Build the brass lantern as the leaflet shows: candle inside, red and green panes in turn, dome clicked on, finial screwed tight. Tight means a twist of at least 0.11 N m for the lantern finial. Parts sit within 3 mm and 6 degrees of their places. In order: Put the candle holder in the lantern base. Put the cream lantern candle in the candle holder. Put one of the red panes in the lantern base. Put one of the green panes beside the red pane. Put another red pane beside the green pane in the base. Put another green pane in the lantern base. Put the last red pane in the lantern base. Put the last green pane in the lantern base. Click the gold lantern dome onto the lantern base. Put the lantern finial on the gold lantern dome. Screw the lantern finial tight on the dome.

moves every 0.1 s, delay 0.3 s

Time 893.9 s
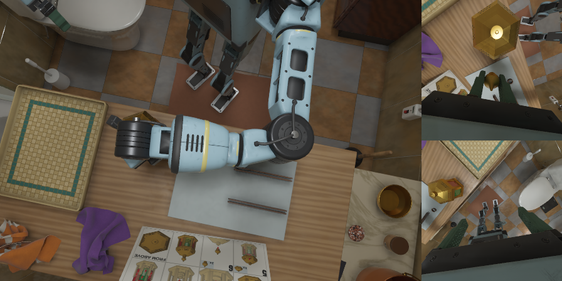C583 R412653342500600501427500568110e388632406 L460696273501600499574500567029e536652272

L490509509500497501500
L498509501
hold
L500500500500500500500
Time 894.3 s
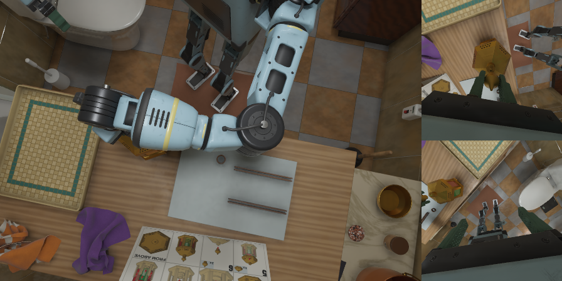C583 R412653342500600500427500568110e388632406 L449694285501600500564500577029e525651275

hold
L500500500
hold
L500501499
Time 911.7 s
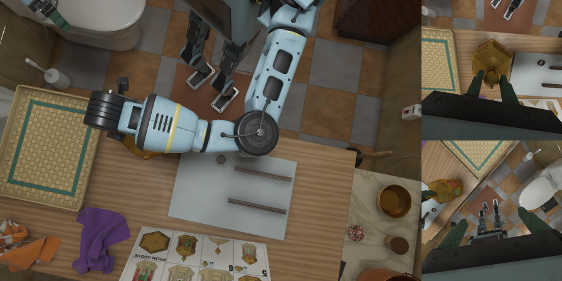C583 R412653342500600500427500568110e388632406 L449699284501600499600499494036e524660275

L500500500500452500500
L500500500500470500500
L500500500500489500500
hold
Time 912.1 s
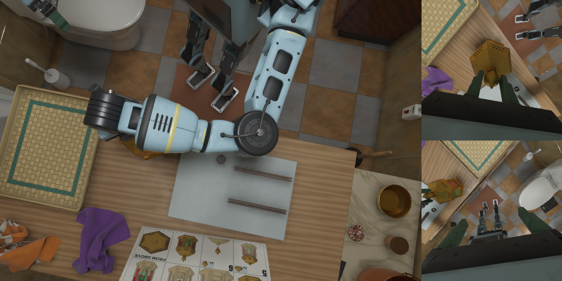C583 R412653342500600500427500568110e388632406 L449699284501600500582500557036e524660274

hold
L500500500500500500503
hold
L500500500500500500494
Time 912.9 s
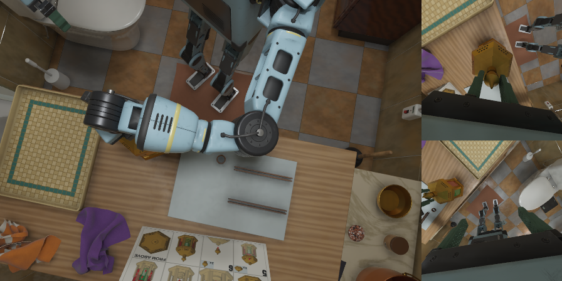C583 R412653342500600500427500568110e388632406 L449699284501600500576500565032e524660274

hold
L500500500500500500503
hold
L500500500500500500494
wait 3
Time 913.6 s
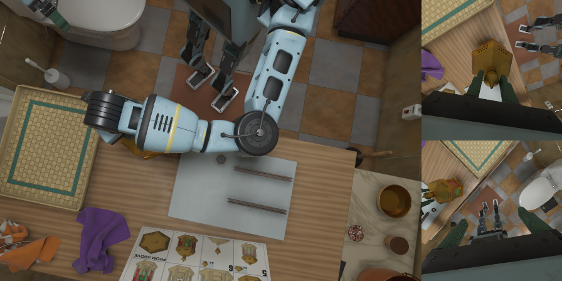C583 R412653342500600500427500568110e388632406 L449699284501600500576500565035e524660274

L500500500500500500497
L500500500500500500496
L500500500500500500490
hold
L500500500500500500515
hold
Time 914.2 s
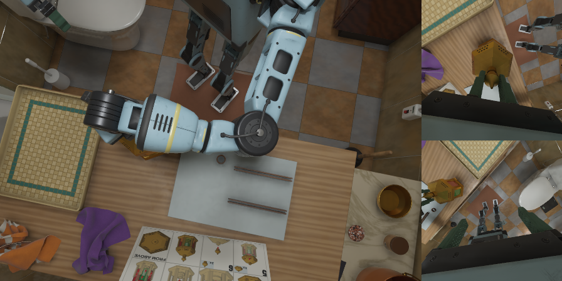C583 R412653342500600500427500568110e388632406 L449699284501600500576500565029e524660274

L500500500500500500490
hold
hold
hold
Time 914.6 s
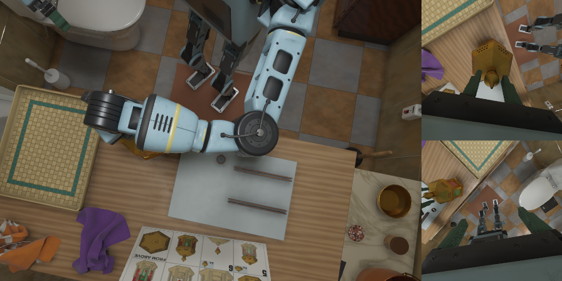C583 R412653342500600500427500568110e388632406 L449699284501600500576500565037e524660274

hold
L500500500500507500500
L500500500500516500500
L500500500500525500500
L500500500500534500500
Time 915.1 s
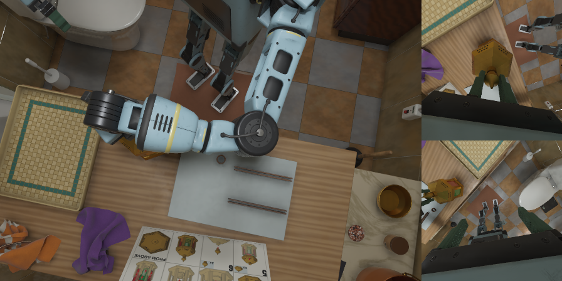C583 R412653342500600500427500568110e388632406 L449699284501600500579500562029e524660274

L500500500500538500500
L500500500500539500500
L500500500500539500500
L500500500500539500500
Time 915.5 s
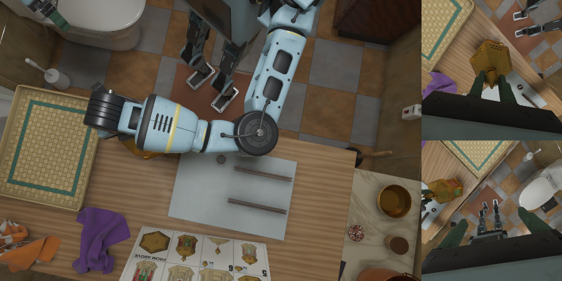C583 R412653342500600500427500568110e388632406 L449699284500600499598500520029e524660274

L500500500500539500500
L500500500500540500500
L500500500500540500500
L500500500500539500500
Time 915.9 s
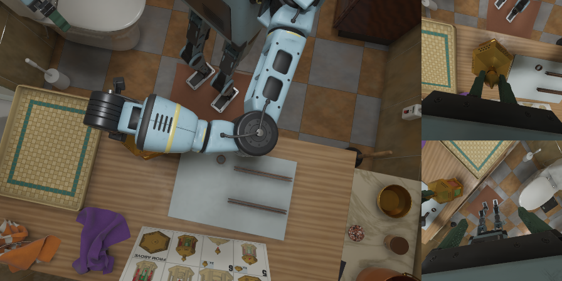C583 R412653342500600500427500568110e388632406 L449699284500600499589500455029e524660275

L500500500500539500500
L500500500500539500500
L500500500500540500500
L500500500500540500500
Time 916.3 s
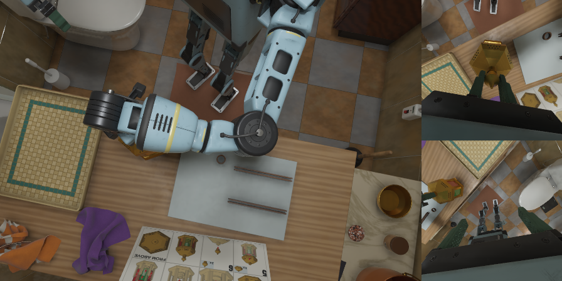C583 R412653342500600500427500568110e388632406 L449699284500600499549500413029e524660275

L500500500500539500500
L500500500500539500500
L500500500500539500500
L500500500501539500500
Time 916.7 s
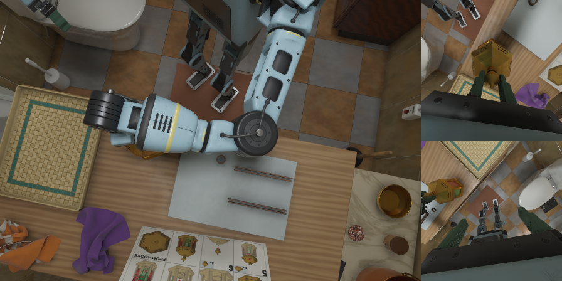C583 R412653342500600500427500568110e388632406 L449699284499600500499500400029e524660275

L500500500501539500500
L500500500500539500500
L500500500500539500500
L500500500500540500500
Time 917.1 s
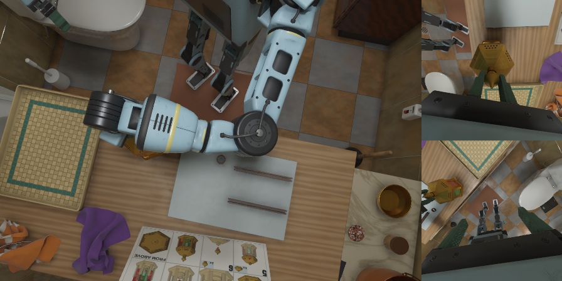C583 R412653342500600500427500568110e388632406 L449699283499600501438500421029e524660275

L500500500500539500500
L500500500500539500500
L500500500500539500500
L500500500500539500500
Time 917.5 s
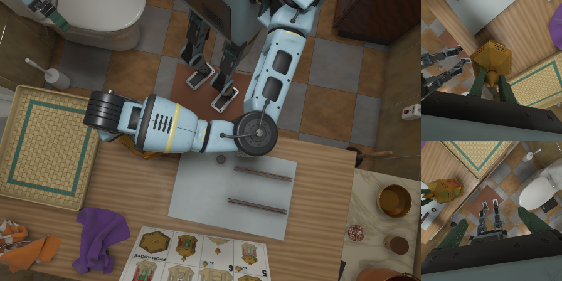C583 R412653342500600500427500568110e388632406 L449699283500600501405500470029e524661275

L500500500500540500500
L500500500500539500500
L500500500500539500500
L500500500500536500500
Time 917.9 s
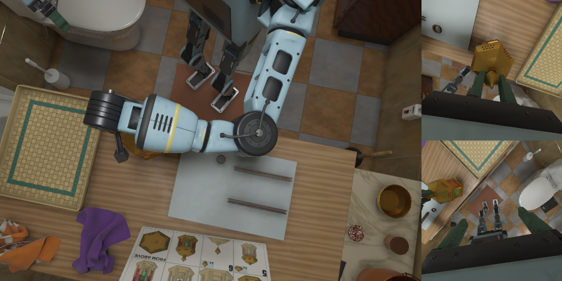C583 R412653342500600500427500568110e388632406 L449699283500600501404500528029e524661275

L500500500500530500500
L500500500501521500500
L500500500501511500500
L500500500500503500500
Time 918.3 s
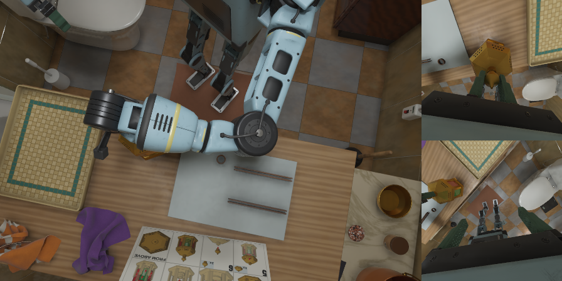C583 R412653342500600500427500568110e388632406 L449699283501600501426500567029e524661275

hold
hold
L500500500500500500506
hold
hold
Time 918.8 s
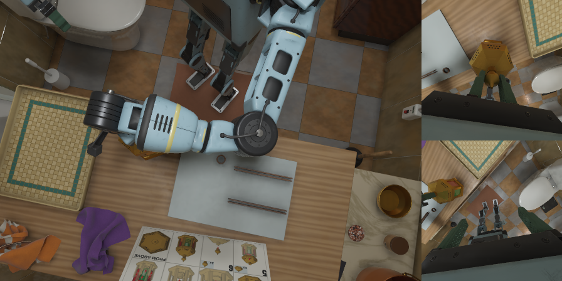C583 R412653342500600500427500568110e388632406 L449699284501600501433500574029e524661275

hold
L500500500500491500500
L500500500500472500500
L500500500500455500500
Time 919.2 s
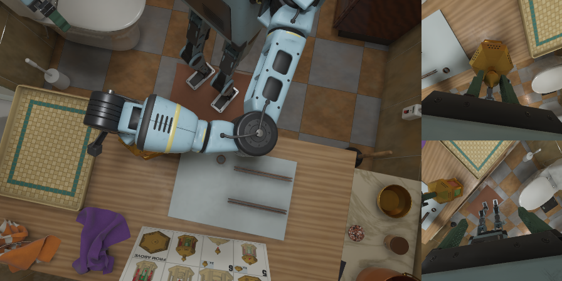C583 R412653342500600500427500568110e388632406 L449699284501600501433500574035e524661275

L500500500500449500500
L500500500500448500500e501493500
L500500500500448500500e502488499
L500499500500448500500e502491500
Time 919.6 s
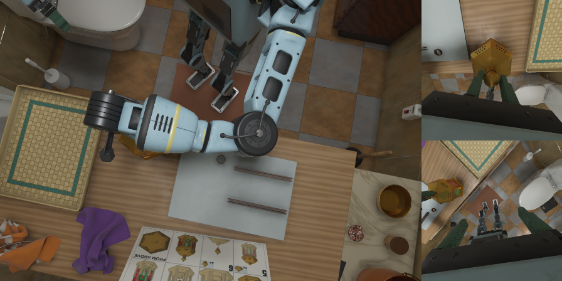C583 R412653342500600500427500568110e388632406 L449699283500600501403500526035e524661274

L500500500500448500500
L500499500500448500500
L500501500500449500500
L500500500500449500500
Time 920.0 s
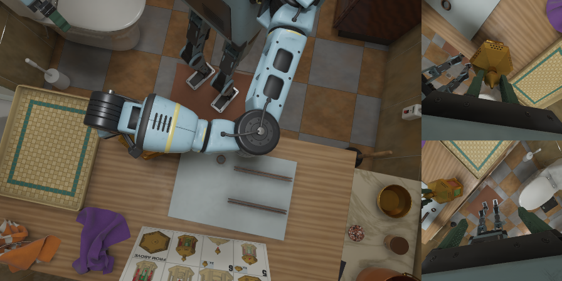C583 R412653342500600500427500568110e388632407 L449699283499600501413500450035e525657275

L500499500500448500500
L500500500500448500500
L500500500500448500500
L500500500500448500500
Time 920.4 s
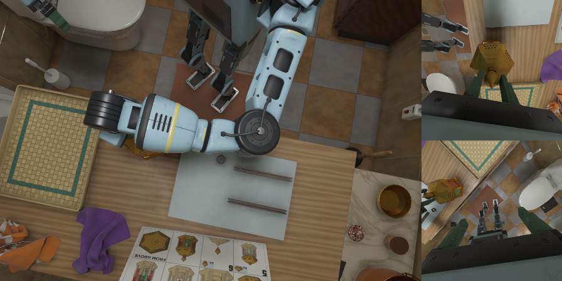C583 R412653342500600500427500568110e388632406 L449699284499600500482500402035e525658274

L500500500500448500500
L500500500500448500500
L500500500500449500500e500496500
L500500500500448500500e500495500
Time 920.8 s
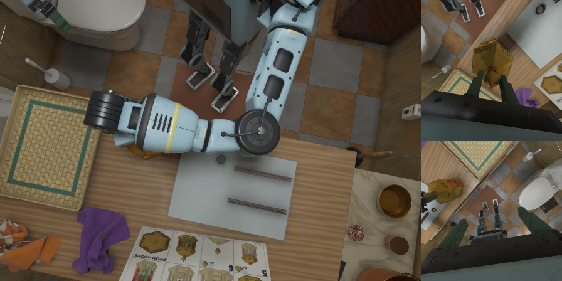C583 R412653342500600500427500568110e388632406 L449699284499600500549500413035e525658274

L500500500500448500500
L500500500500448499500
L500500500500448499500
L500500500500448500500
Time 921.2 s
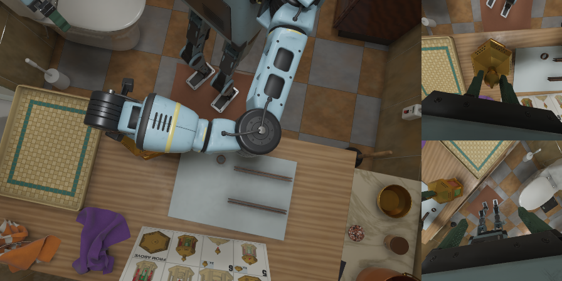C583 R412653342500600500427500568110e388632406 L449699284499600499596500471035e525656274

L500500500500449500500
L500500500500457500500
L500500500500476500500
hold
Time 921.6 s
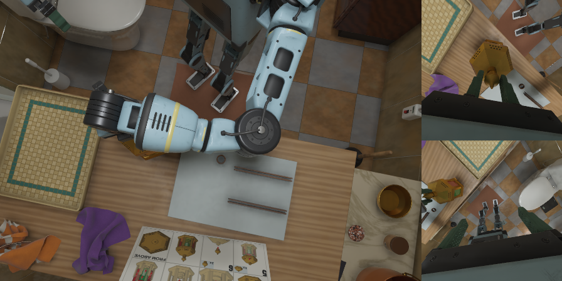C583 R412653342500600500427500568110e388632406 L449699284501600499588500548035e525656274

hold
L500500500500501500503
hold
L500500500500500500494
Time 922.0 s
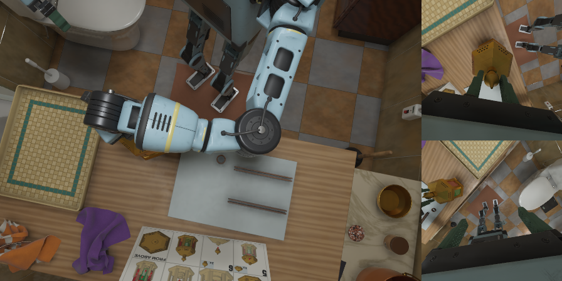C583 R412653342500600500427500568110e388632406 L449699284501600500576500565035e525656274

hold
hold
hold
hold
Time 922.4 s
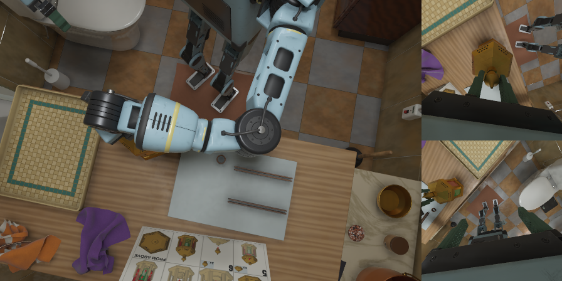C583 R412653342500600500427500568110e388632406 L449699284501600500576500565032e525656274

hold
L500500500500500500497
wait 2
L500500500500500500497
hold
L500500500500500500490
L500500500500500500490
hold
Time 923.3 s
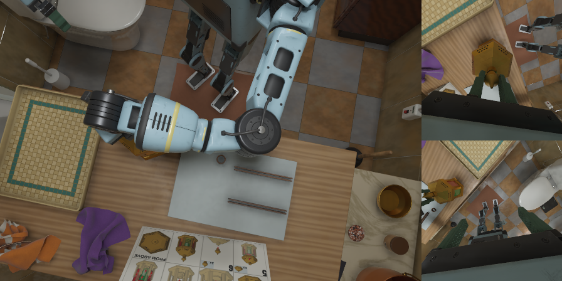C583 R412653342500600500427500568110e388632406 L449699284501600500576500565029e525656274

L500500500500500500515
hold
L500500500500500500493
hold
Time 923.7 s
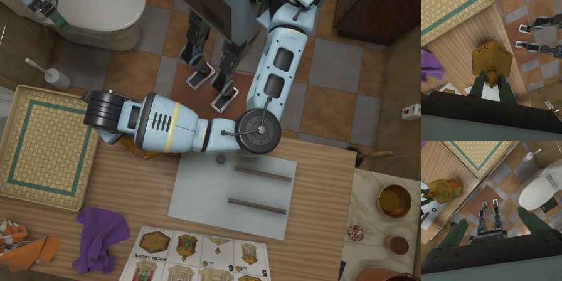C583 R412653342500600500427500568110e388632406 L449699284501600500576500565029e525656274

hold
hold
L500499500500505500500
L500499500500513500500
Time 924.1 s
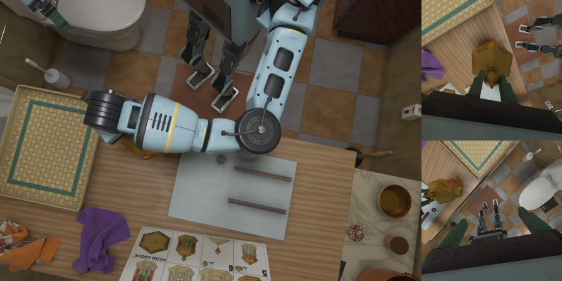C583 R412653342500600500427500568110e388632406 L449699284501600500576500565030e525656274

L500499500500523500500
L500499500500533500500
L500499500500538500500
L500499500500539500500
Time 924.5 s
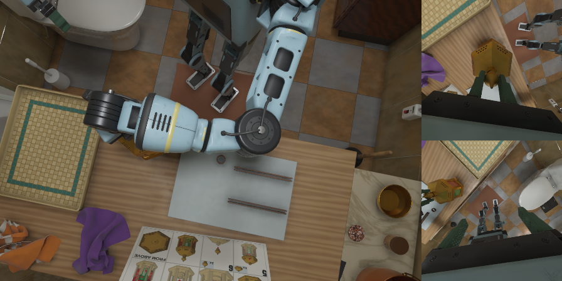C583 R412653342500600501427500568110e388632406 L449699284501600500584500554030e525656274

L500499500500539501500
L500499500500539501500
L500499500500540500500
L500500500499539500500
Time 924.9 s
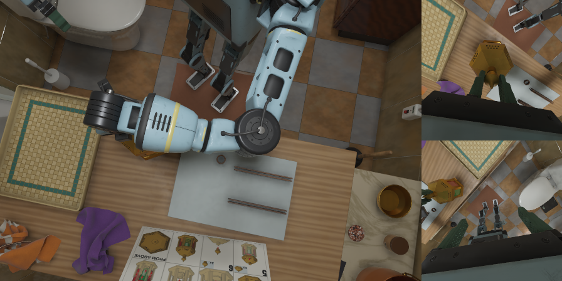C583 R412653342500600500427500568110e388632406 L449699284500600499600500494030e525657274

L500500500500540500500
L500500500500540500500
L500500500500539500500
L500500500500539500500
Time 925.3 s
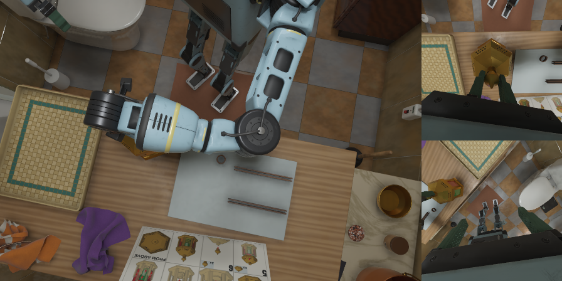C583 R412653342500600500427500568110e388632406 L449699284499600499579500439030e525657274

L500500500500539500500
L500500500500540500500
L500500500500539500500
L500500500500539500500
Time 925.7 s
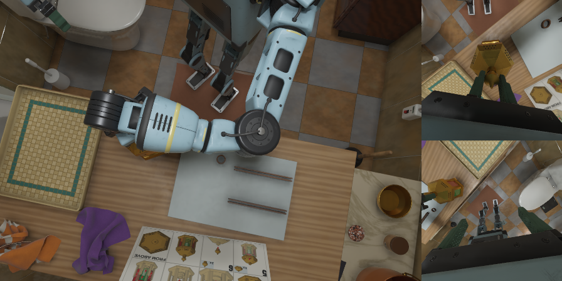C583 R412653342500600500427500568110e388632406 L450699284499600500538500408030e525658274

L500500500500539500500
L500500500500539500500
L500500501500539500500
L500500501500540500500
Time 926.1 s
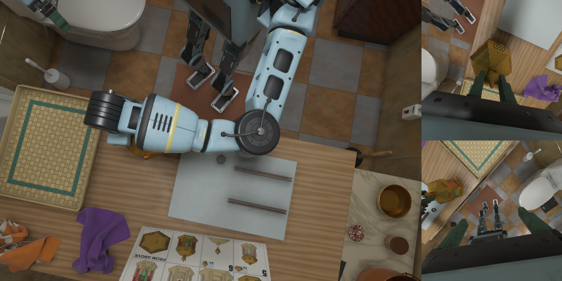C583 R412653342500600501427500568110e388632406 L450699283499600500472500404030e525658274

L500500501500540500500
L500500500500540500500
L500500500500540500500
L500500500500539500500
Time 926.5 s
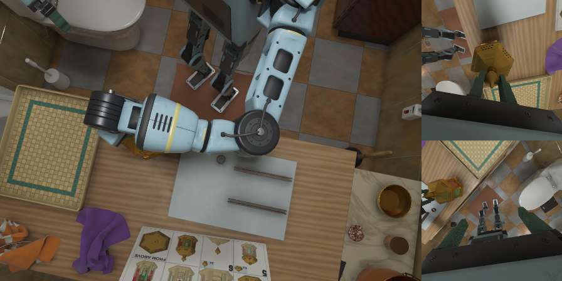C583 R412653341500600501427500568110e388632406 L449699283499600501429500430030e525659274

L500500500500539500500
L500500500500539500500
L500500500500533500500
L500500500500524500500
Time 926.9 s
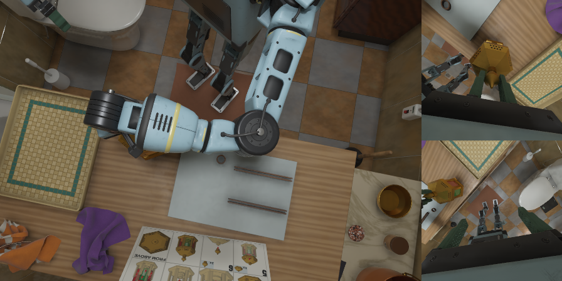C583 R412653342500600500427500568110e388632406 L449699283500600501401500489030e525659274

L500500500500514500500
L500500500500495500500
hold
hold
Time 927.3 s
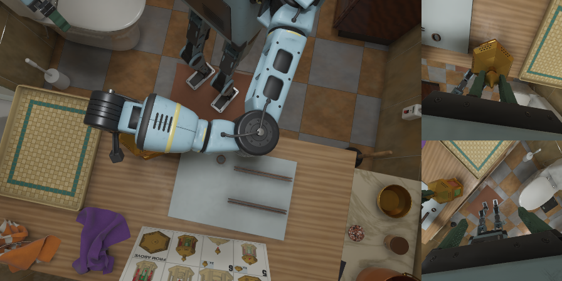C583 R412653342500600500427500568110e388632406 L449699283500600501403500525030e525659274

hold
hold
L500499500500500500494
hold
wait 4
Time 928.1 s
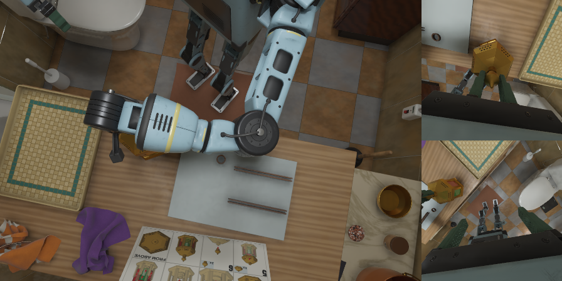C583 R412653342500600500427500568110e388632406 L449699283500600501402500519029e525659274

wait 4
L500499500500501500500
L500499500500507500500
L500499500500512500500
L500499500500514500500
L500499500500515500500
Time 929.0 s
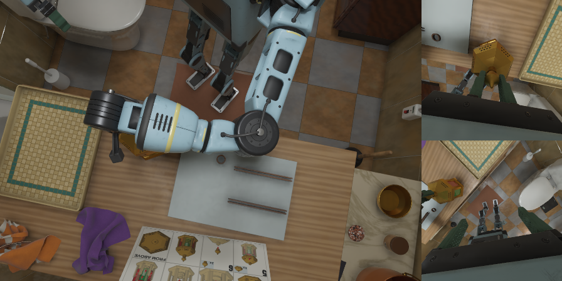C583 R412653342500600500427500568110e388632406 L449699283500600501403500523029e525659274

L500499500500515500500
L500499500500513500500
L500499500500508500500
hold
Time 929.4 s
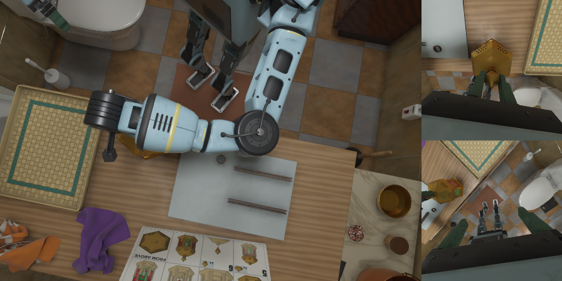C583 R412653342500600500427500568110e388632406 L449699283500600501410500543029e525659274

hold
L500499500500501500515
L500499500500501500510
hold
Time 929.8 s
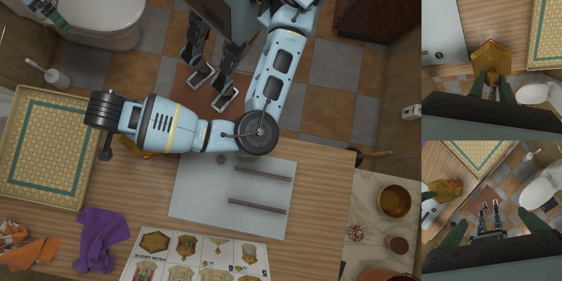C583 R412653342500600500427500568110e388632406 L449699283500600501413500549029e525659274

L500500500500500500500
hold
hold
hold
hold
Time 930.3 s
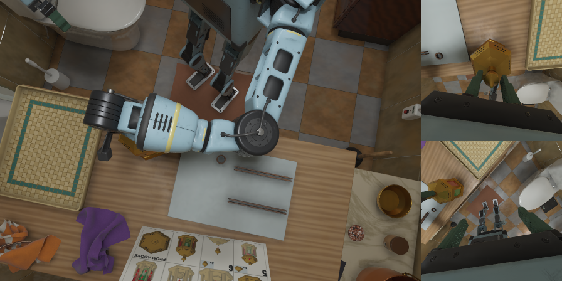C583 R412653342500600501427500568110e388632406 L449699283500600501413500549039e524659275

L500501501
L500502501
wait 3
L501491500500500500521
L501480500e501484501
